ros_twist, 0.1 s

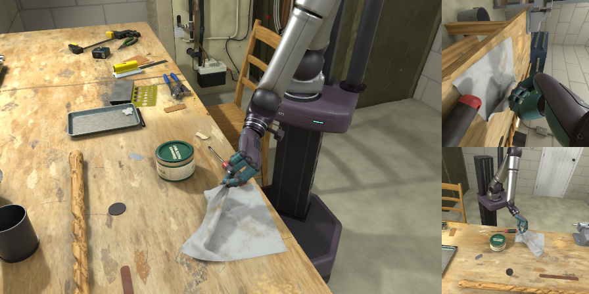R 506 -64 869, 53 -54 -65, 72 70 0, 0, tips 16 43 123, 23 55 125, 6 52 123, -10 43 56, -22 42 51. Camera 1119 196 1439, -74 -34 -57, -42 91 1

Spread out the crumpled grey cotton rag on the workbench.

twist: {linear: {x: -0.063, y: 0.066, z: -0.053}, angular: {x: -0.29, y: -0.34, z: 0.02}}
gripper: {position: 0.000}
thumb: {thumb_x: 0.000, thumb_y: 0.000, thumb_z: 0.000}
index: {index_x: 0.000, index_y: 0.000, index_z: 0.000}
middle: {middle_x: 0.000, middle_y: 0.000, middle_z: 0.000}
ring: {ring_x: 0.000, ring_y: 0.000, ring_z: 0.000}
little: {little_x: 0.000, little_y: 0.000, little_z: 0.000}
